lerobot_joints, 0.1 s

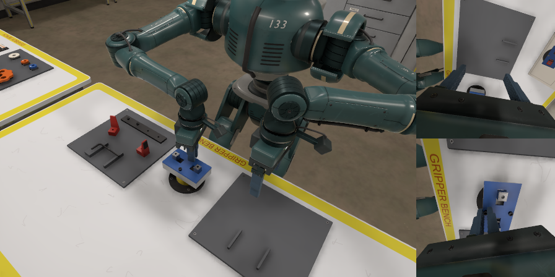R joints 80 17 -89 101 -99 90 -23, 402 -4 880, 0 0 -100, 96 29 0, 9. L joints 96 53 -88 110 -84 95 -33, 429 225 982, 1 0 -100, 100 0 1, 85. Torso joints 364. Base. Camera 825 345 1459, -60 -42 -68, -59 80 3
{"right_j1.pos": 80.5, "right_j2.pos": 17.0, "right_j3.pos": -88.6, "right_j4.pos": 100.6, "right_j5.pos": -99.1, "right_j6.pos": 90.1, "right_j7.pos": -23.3, "right_grip.pos": 8, "left_j1.pos": 96.4, "left_j2.pos": 53.4, "left_j3.pos": -88.5, "left_j4.pos": 110.3, "left_j5.pos": -84.4, "left_j6.pos": 94.8, "left_j7.pos": -32.6, "left_grip.pos": 77, "t1.pos": 364.2, "forward.pos": 0.0, "left.pos": 0.0, "turn_left.pos": 0.0}

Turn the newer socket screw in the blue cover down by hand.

{"right_j1.pos": 79.7, "right_j2.pos": 17.0, "right_j3.pos": -87.7, "right_j4.pos": 100.6, "right_j5.pos": -99.8, "right_j6.pos": 90.8, "right_j7.pos": -5.4, "right_grip.pos": 6, "left_j1.pos": 96.4, "left_j2.pos": 53.3, "left_j3.pos": -88.5, "left_j4.pos": 110.3, "left_j5.pos": -84.4, "left_j6.pos": 94.8, "left_j7.pos": -32.5, "left_grip.pos": 77, "t1.pos": 364.2, "forward.pos": 0.0, "left.pos": 0.0, "turn_left.pos": 0.0}
